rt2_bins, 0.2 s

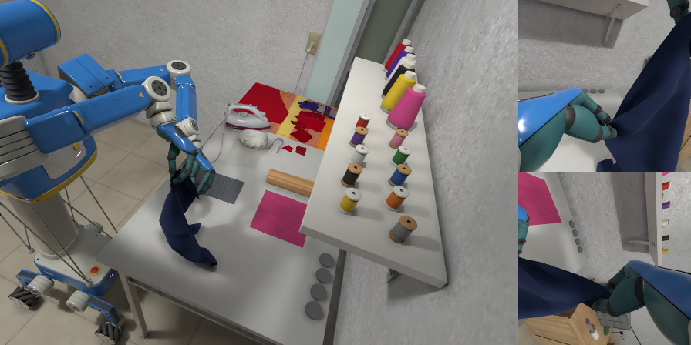R 567 -57 356, 6 -56 -83, 100 0 7, 0, tips 16 36 126, 20 50 125, 4 47 126. L 567 60 187, 5 -74 -67, -100 -1 -7, 0, tips 17 -37 126, 22 -51 126, 4 -49 125. Base. Camera 844 -543 917, -10 73 -68, 94 29 16

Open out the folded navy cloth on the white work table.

0 128 128 128 128 128 128 255 128 128 128 128 128 128 128 128 128 128 128 128 127 127 128 255 128 128 128 128 128 128 128 128 128 128 128 128
